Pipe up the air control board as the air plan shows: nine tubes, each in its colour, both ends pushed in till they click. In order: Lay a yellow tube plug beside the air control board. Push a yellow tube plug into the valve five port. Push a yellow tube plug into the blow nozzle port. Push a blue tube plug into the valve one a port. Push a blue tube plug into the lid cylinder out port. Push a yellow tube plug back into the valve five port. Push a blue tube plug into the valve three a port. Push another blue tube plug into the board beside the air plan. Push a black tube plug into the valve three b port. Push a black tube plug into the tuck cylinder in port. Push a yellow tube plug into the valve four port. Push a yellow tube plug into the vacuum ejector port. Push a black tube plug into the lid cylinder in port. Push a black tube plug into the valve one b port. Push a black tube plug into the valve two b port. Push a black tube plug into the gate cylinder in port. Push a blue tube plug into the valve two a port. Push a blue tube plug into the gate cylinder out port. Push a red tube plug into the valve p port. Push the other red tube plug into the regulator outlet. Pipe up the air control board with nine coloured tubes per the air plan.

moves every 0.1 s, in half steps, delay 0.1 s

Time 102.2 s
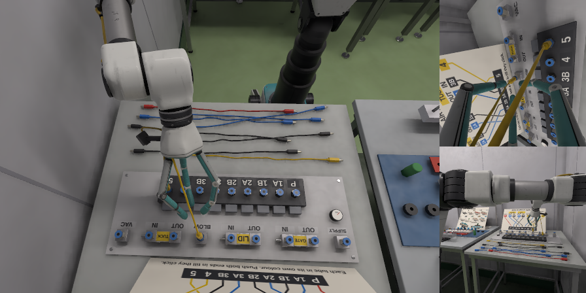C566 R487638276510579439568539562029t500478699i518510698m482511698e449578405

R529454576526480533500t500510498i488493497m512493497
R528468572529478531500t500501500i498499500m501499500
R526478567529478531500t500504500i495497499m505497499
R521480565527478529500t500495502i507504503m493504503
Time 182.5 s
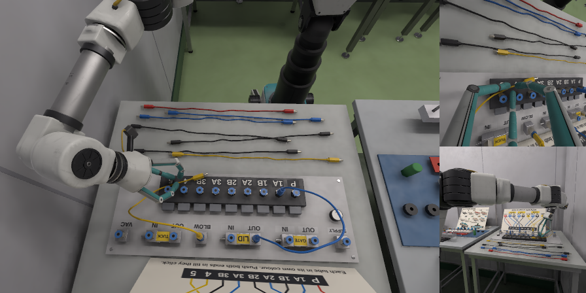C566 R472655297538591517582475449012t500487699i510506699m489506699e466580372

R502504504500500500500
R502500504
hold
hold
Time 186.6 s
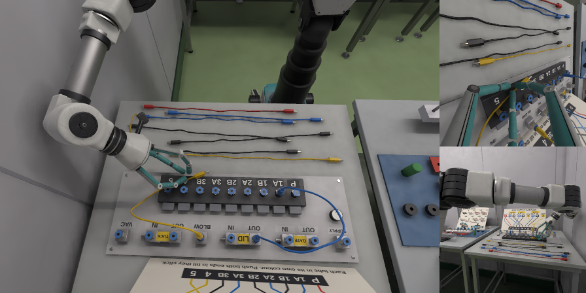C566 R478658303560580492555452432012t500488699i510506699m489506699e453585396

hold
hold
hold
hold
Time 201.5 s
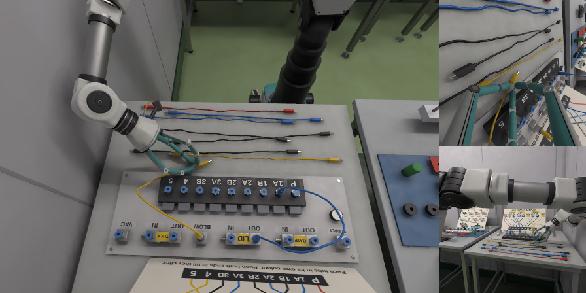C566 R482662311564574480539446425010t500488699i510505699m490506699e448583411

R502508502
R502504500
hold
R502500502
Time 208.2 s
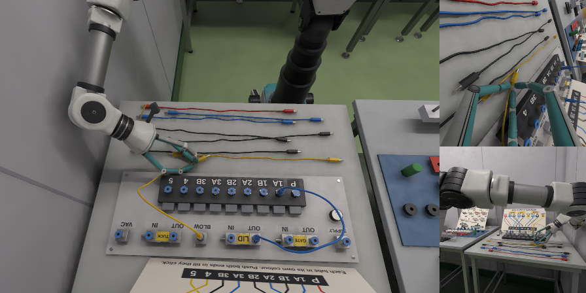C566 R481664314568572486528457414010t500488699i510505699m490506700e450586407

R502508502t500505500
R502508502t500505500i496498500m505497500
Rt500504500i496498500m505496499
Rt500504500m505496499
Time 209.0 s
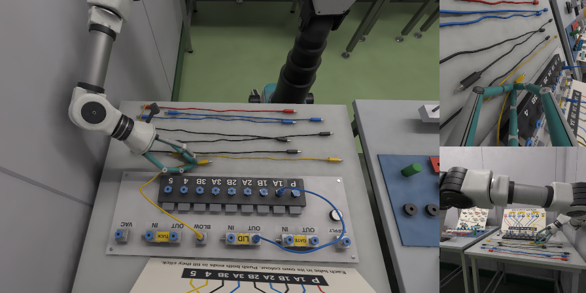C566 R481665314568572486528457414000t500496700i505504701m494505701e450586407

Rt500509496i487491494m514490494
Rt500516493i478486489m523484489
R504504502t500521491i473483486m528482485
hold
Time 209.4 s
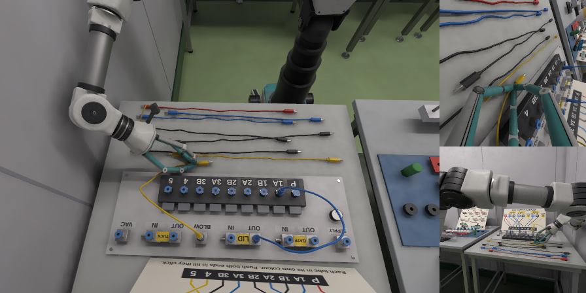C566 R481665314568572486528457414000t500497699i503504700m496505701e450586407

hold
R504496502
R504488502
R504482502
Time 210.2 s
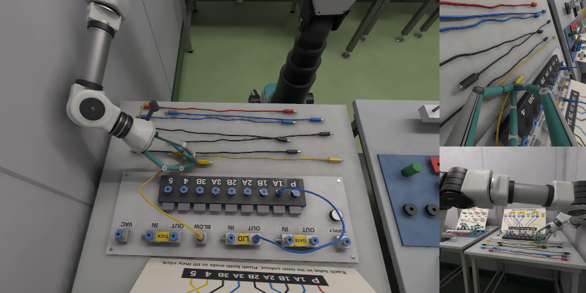C566 R481662314568572486528457414000t500496700i503504700m495505701e449585408

R503476506
hold
hold
hold
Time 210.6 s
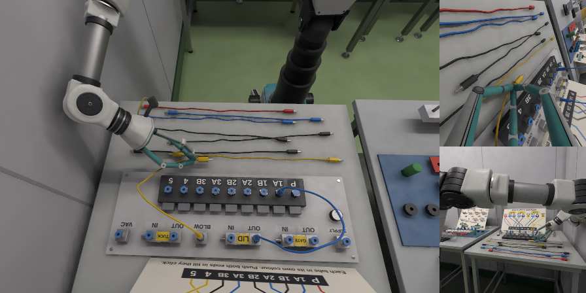C566 R481659315568572486528457414000t500496700i503504700m495504701e449584409

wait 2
R504484500496496504500
R506472501491492507500
R508454499487486511500
R512444501482480514500
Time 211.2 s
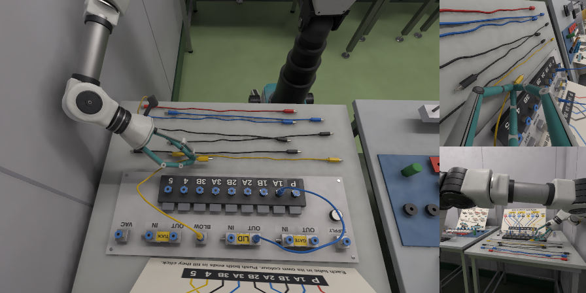C566 R481657314567573486530456415000t500496700i503504700m495504701e449583410

R514434500478476516500
R512428499474474519500
R512428499472474519500
R512432497472474519500
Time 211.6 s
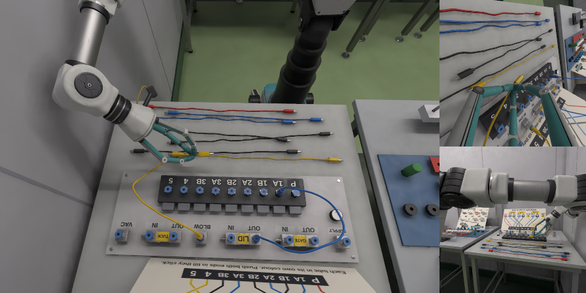C566 R482647314562577485546449427000t500496700i503504700m495504701e448579413

R510438497474474519500
R508442497474472519500
R506444499474472519500
R506446499472472519500
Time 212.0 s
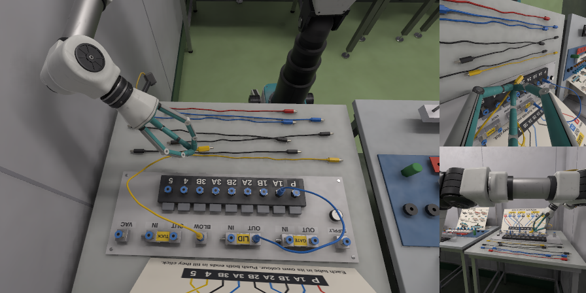C566 R483638313556581482560445442000t500496700i503504700m495504701e447577415

R504446498472474519500
R504446496471474521500
R504448496473474521500
R502448496473474521500
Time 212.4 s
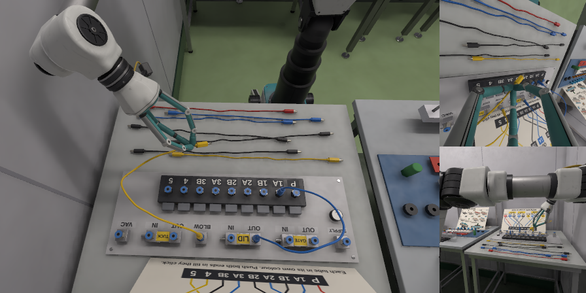C566 R483630312550583477574444462000t500496700i503504700m495504701e447575417

R502450496474474519500
R503450494472472519500
R501454494472472519500
R501456494472472519500
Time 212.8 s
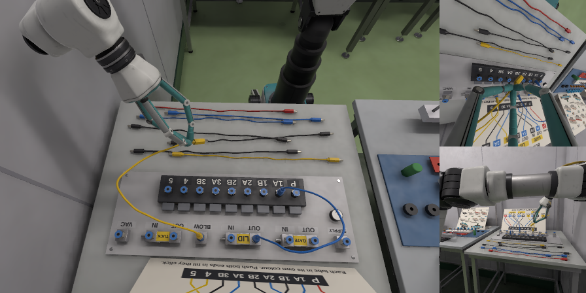C566 R483622310545585471584449482000t500496700i503504700m495504701e446574419

R500462496472474519500
R500464496472474519500
R501468494471474521500
R499472492473474521500
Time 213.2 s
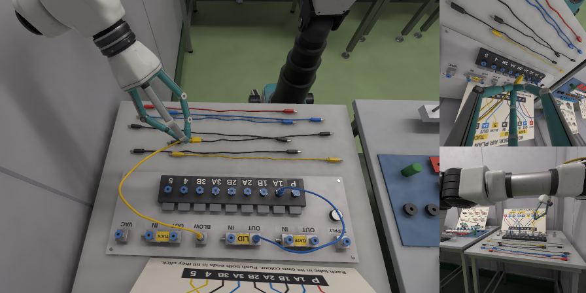C566 R482615308540584462591459507000t500496700i503504700m495504701e446573423

R499478492473474521500
R499482492472474519500
R497488492472474519500
R497492492472474519500
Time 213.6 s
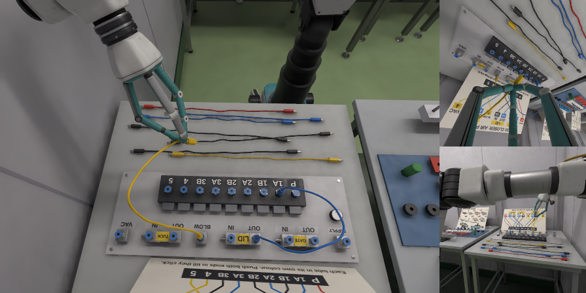C566 R481612306537582456593471524000t500496700i503504700m495504701e446572425

R493498487472474519500
R490500485471474521500
R486502482471474521500
R484502480471472521500
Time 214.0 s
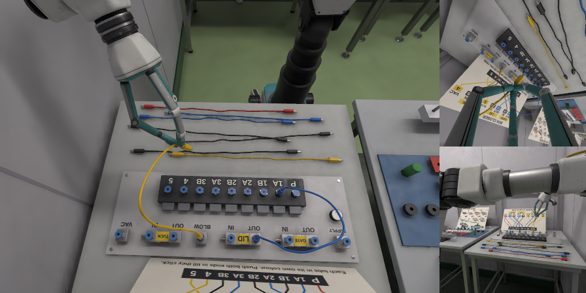C566 R479611303535578448589489543000t500496700i503504700m495504701e446571429

R480504478472474519500
R476504479472474519500
R474504479472474519500
R474506481473474521500
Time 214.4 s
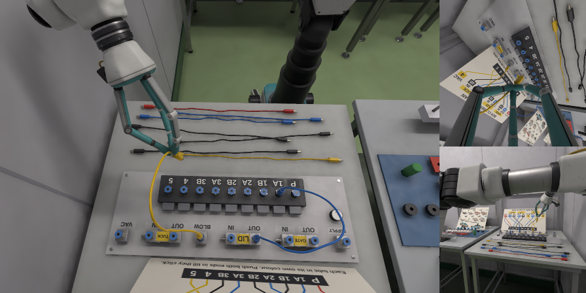C566 R476612299535573442583504556000t500496700i503504700m495504701e446571430

R474508483474474519500
R476512485476478517500e499510506
R475528489482484512500
R475546489489492507500
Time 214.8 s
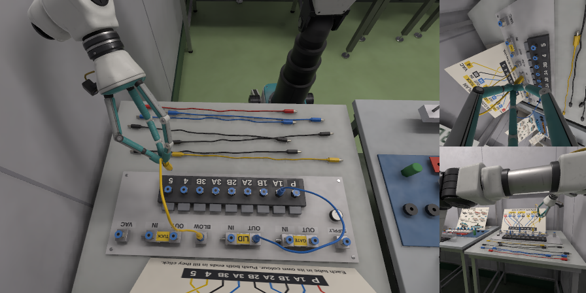C566 R472613295537568437572522566000t500496700i503504700m495504701e446571432

R475570493
R478584495
R486584500
R494572501
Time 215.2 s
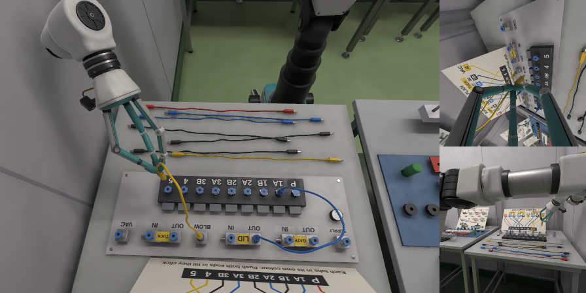C566 R467626293538566435569527567000t500496700i503504700m495504701e446573431

R502554502
R504538502
R504522502
hold
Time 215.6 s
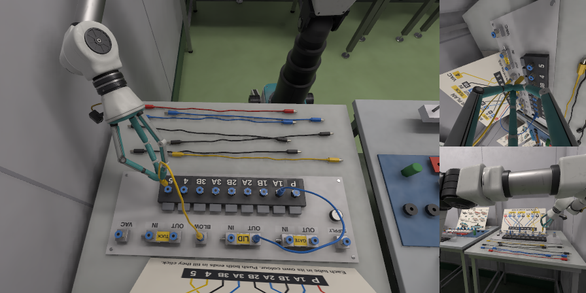C566 R466635293537566435569527567000t500496700i503504700m495504701e446573430

hold
R504496502
hold
hold
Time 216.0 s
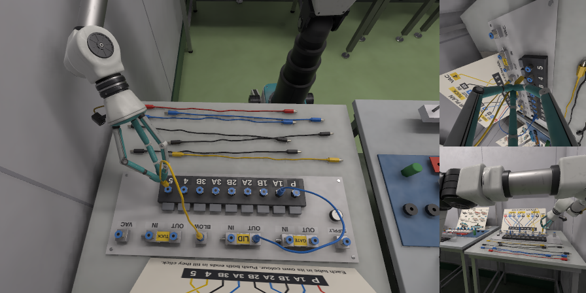C566 R466636293537566435569527567000t500496700i503504700m495504701e446573430

R504498502500500502500
R506502503499500506500
R506506503499500508500
R504508500499500508500
R502510500499500508500
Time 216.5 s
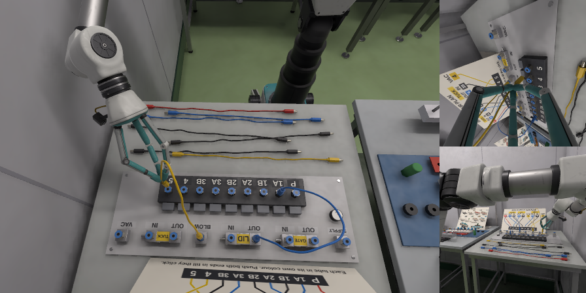C566 R467637293535567435568529567000t500496700i503504700m495504701e446573430

R504510500499500510500
R504512500499500510500
hold
hold
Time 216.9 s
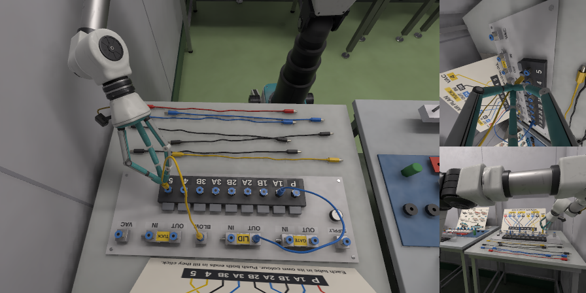C566 R466640293532568434567533567000t500496700i503504700m495504701e446573430

hold
hold
hold
hold
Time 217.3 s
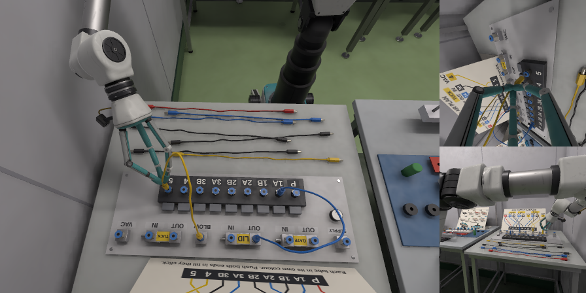C566 R466640293531568434566534567000t500496700i503504700m495504701e446573430

R504498502
hold
R504500502
R502502502
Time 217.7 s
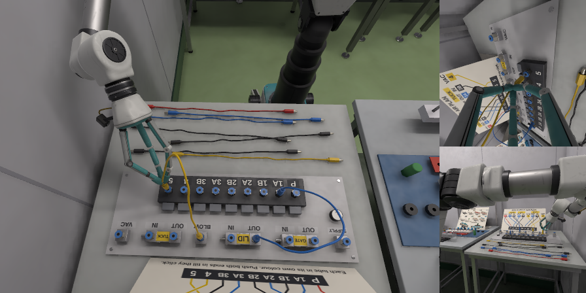C566 R466640293531568434566534567000t500496700i503504700m495504701e446573430

R502502502
R502502502
hold
R504500502
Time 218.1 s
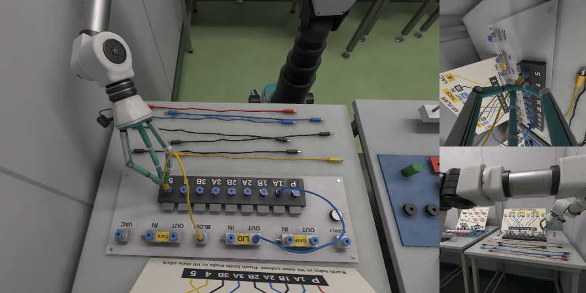C566 R466641293532568434566534567000t500496700i503504700m495504701e446574430

R504502502
R504502502
R504502502
R504502502
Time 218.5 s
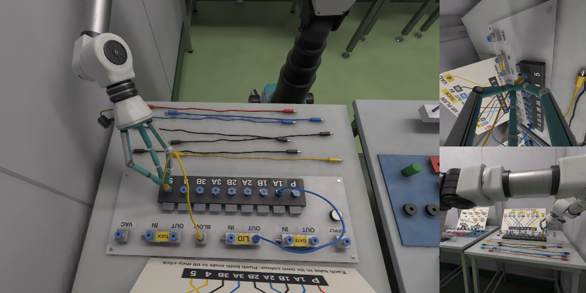C566 R466642293532568434567534567000t500496700i503504700m495504701e446574430

R504502500
R502504500
R502504500t500513495i485489493m517490492
R502506502t500515494i483488491m519488490
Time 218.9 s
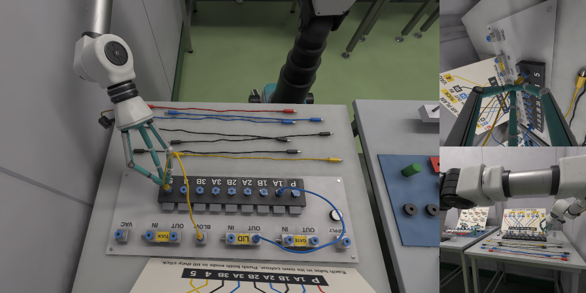C566 R466643293531568434566534567000t500496700i503504700m495504701e446574430

R502496502t500517493i481487490m522487489
Rt500519493i479485489m524486488
hold
hold
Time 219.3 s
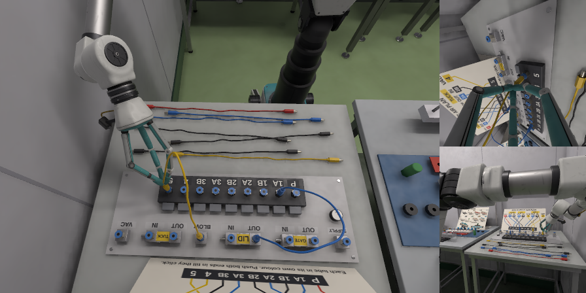C566 R466643293532568434566534567000t500496700i502504700m495504701e446574430

hold
Rt500518492
Rt500517493i480486489m523486488
R504496502t500513495i485489492m518489491
R504500502t500514495i484488492m518488491
R504502502m519488491
R504502502
R504504502
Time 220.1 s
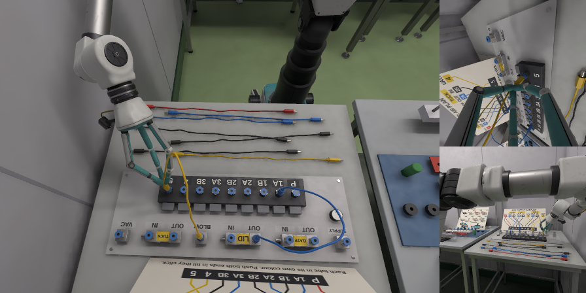C566 R466643293531568434566534567000t500496700i502504700m495504701e446574430

R504506502t500516494i482487491m521487490
R504506502t500518492i478485488m524485487
R504508502t500521491i475483486m527483485
R504508502t500524489i472481484m530481483
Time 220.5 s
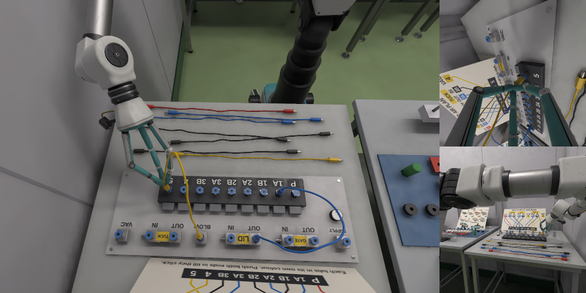C566 R466643293531568434566534567000t500496700i502504700m495504701e446574430

R502510502t500526487i469480481m533480480
R502510502t500529486i466478479m536478478
R502510502
R504512502
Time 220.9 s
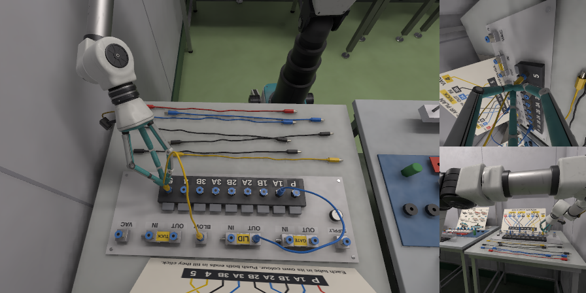C566 R466644293532568434567534566000t500496699i502504700m496503700e446574429

R504514502
R504514502
R502514504
R502516504
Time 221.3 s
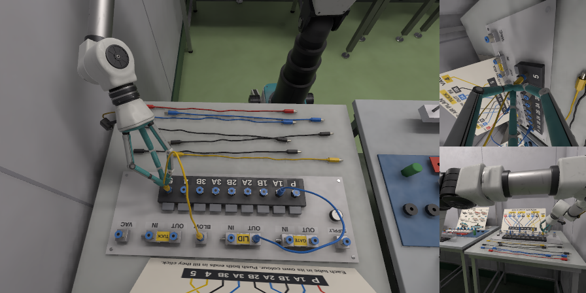C566 R466644293531568433567534566000t500496699i502503700m496503700e446574429

R502516504
R504518504
R504514502
R504514502
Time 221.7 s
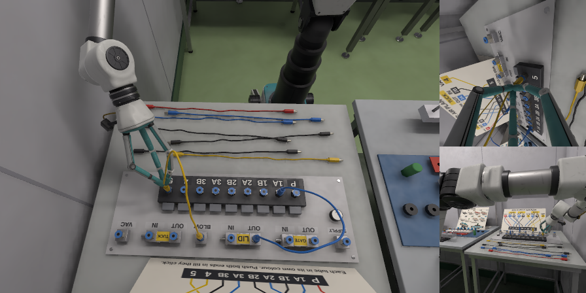C566 R466645293532568433567534566000t500496699i502504700m496503700e446574429

R504516502
R504518502
R502498500502500500500
hold
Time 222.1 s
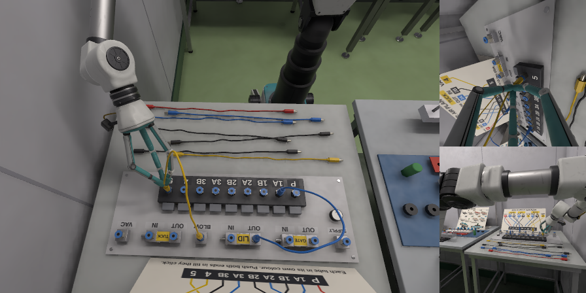C566 R466646293531567433567534566000t500496699i502503700m496503700e446574429

R502498500
hold
hold
hold
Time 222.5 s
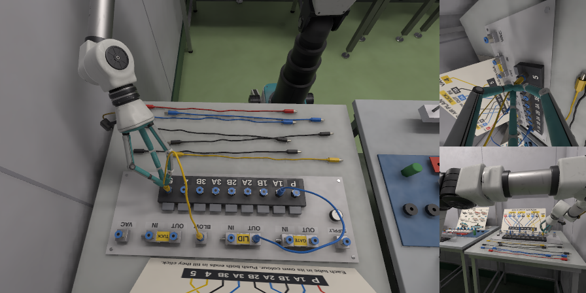C566 R466645293532568434567534566000t500496699i502504700m496503700e446574429

hold
R504500502502500502500
R504496502
R504494502
R504492502
R504490502t500528487i468479480m535479479
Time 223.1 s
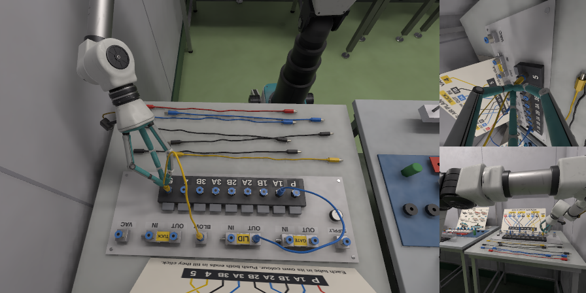C566 R466645293531568434566534566000t500496699i502504700m496503700e446574429

R504488502t500520491i477484487m526484486
R506488503t500514495i484488492m518488491
R506486503t500515495m519488491
R504494502t500518493i480486489m523486488
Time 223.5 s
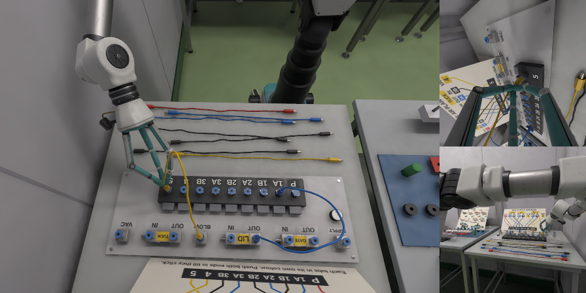C566 R466644293531569434566534567000t500496699i502504700m495504701e446574430

R504496502t500520491i477484487m526484486
hold
hold
hold
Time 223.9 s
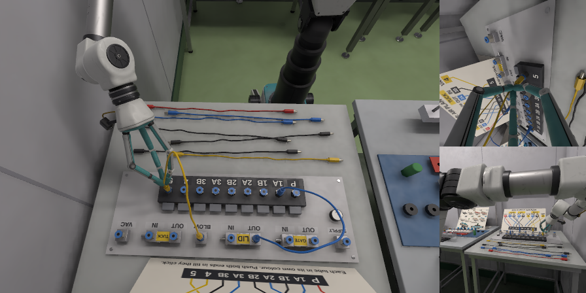C566 R466644293531569434566534567000t500496699i502504700m495504701e446574430

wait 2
R504496502t500514493i483487490m520487489
R504498502t500499498i498496496m504496495
R504498504t500486500i513505499m490505498
R501496506t500483501i517508501m486508500
R499494510t500484501m485508501
R499494512t500494500i506503501m493504501
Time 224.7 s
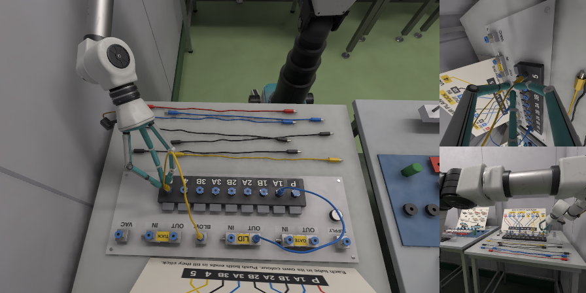C566 R466644293531568434566534567018t500483699i513508699m487508699e446573430

R498492514t500499500m499501500
R498490514t500502500
R498488514m501499500
R498488514
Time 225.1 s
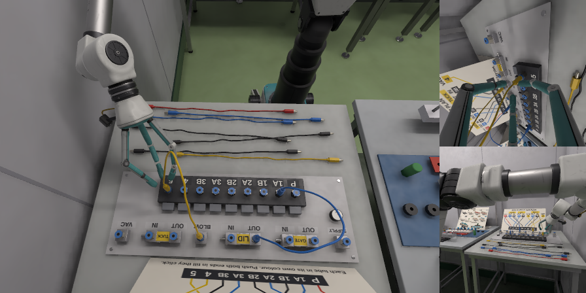C566 R466644295531569434566534567031t500478699i519511700m481511699e446573432

R498488514
R498488514
R499488512
R499488512
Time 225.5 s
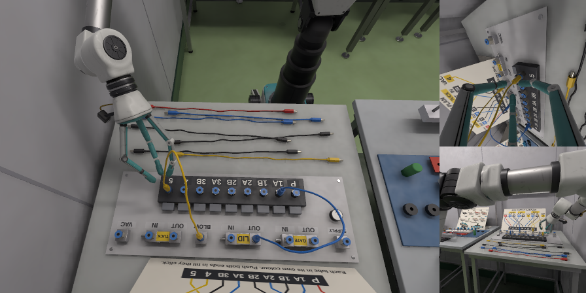C566 R465642297531569434566534566030t500478699i519511700m481511699e446572434

R498488514
R498488514
R496488514
R498488514
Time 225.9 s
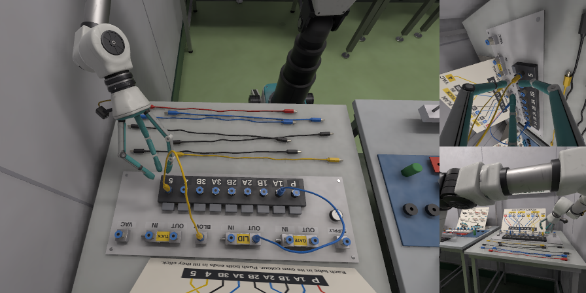C566 R464641299531569434566534567030t500478699i519511700m481511699e446571436

R498488514
R498488514
R496488514
R496490514
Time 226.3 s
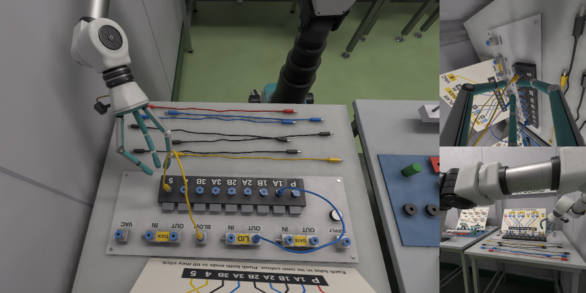C566 R463639301531569434566534567030t500478699i519511700m481511699e446570438

R496490514
hold
R501494506
hold
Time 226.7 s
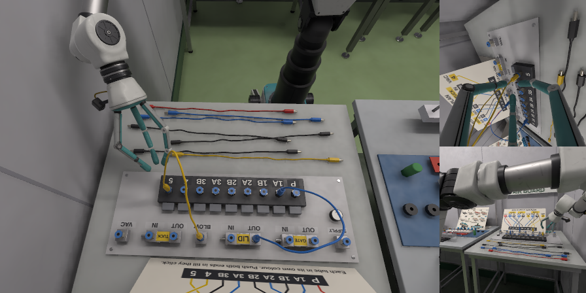C566 R462639303531569434566534567030t500478699i519511700m481511699e446569440

hold
R503492506504496504500
R501490512507494509500i498499499m501500500
R500486520512490518500t500501500i499500500
